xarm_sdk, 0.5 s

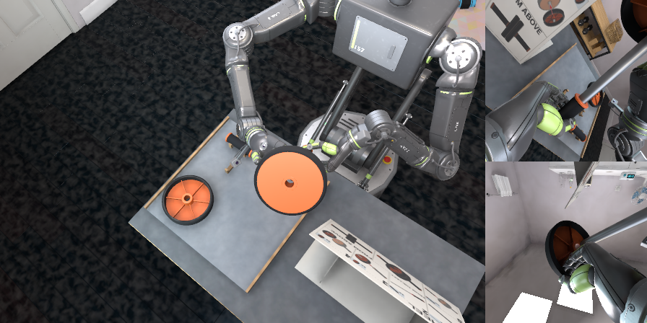R 655 -5 364, 57 20 80, -8 98 -18, 3, tips 14 35 124, 20 53 124, 4 54 125, -12 56 120, -27 53 108. L 492 19 178, 37 -90 -23, -66 -42 62, 26, tips 16 -26 124, 20 -67 125, 4 -67 125, -12 -65 122, -28 -63 109. Base. Camera 941 250 1156, -30 -34 -89, -62 78 -8
right.set_servo_cartesian([655.4, -5.4, 364.1, -13.1, 35.3, -3.0])
right.set_gripper_position(25)
right.move_thumb(13.9, 35.4, 124.0)
right.move_index(20.3, 53.0, 124.2)
right.move_middle(3.6, 53.6, 125.0)
right.move_ring(-12.5, 56.4, 120.4)
right.move_little(-27.1, 52.9, 108.3)
left.set_servo_cartesian([492.2, 18.9, 178.4, 110.0, -48.4, 7.0])
left.set_gripper_position(226)
left.move_thumb(15.6, -26.2, 124.0)
left.move_index(20.1, -66.7, 125.1)
left.move_middle(3.6, -66.6, 125.2)
left.move_ring(-12.4, -65.3, 121.5)
left.move_little(-27.8, -62.8, 109.4)
base.move(0.0, 0.0, 0.0)

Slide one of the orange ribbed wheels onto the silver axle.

right.set_servo_cartesian([648.5, -5.5, 356.9, -9.6, 35.2, -2.9])
right.set_gripper_position(0)
right.move_thumb(21.0, 67.0, 108.3)
right.move_index(19.9, 40.2, 118.5)
right.move_middle(4.0, 49.0, 122.9)
right.move_ring(-11.7, 50.2, 117.4)
right.move_little(-26.3, 54.1, 108.6)
left.set_servo_cartesian([491.9, 18.9, 178.8, 110.0, -48.5, 7.0])
left.set_gripper_position(93)
left.move_thumb(13.9, -58.1, 111.6)
left.move_index(20.0, -47.5, 118.9)
left.move_middle(4.9, -56.5, 121.4)
left.move_ring(-11.5, -60.3, 120.0)
left.move_little(-27.7, -62.7, 109.4)
base.move(0.0, -0.2, 0.0)
